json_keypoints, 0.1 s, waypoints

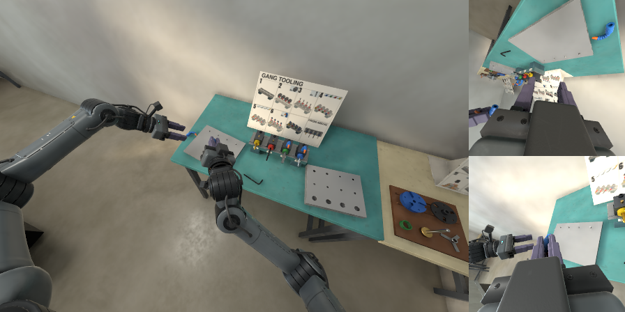R 520 171 1137, 82 45 -35, 26 -84 -48, 11. L 590 352 1046, 39 -65 -66, 85 52 -1, 47. Base. Head 15 60. Camera 225 17 1591, 49 13 -86, 26 -97 0
{"right": {"points": [421.6, 116.7, 1180.0, 515.9, 183.9, 1144.8, 523.8, 157.9, 1130.0]}, "left": {"points": [542.5, 430.0, 1124.6, 618.1, 370.0, 1045.8, 561.0, 335.0, 1046.1]}, "base": [0.0, 0.0, 0.000], "head": [0.260, 1.039]}

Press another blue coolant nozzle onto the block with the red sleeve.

{"right": {"points": [454.9, 90.3, 1170.9, 552.0, 143.0, 1123.1, 555.7, 125.1, 1115.0]}, "left": {"points": [568.3, 429.6, 1105.9, 645.7, 392.1, 1015.8, 596.9, 346.3, 1017.8]}, "base": [0.0, 0.0, -0.001], "head": [0.249, 1.038]}
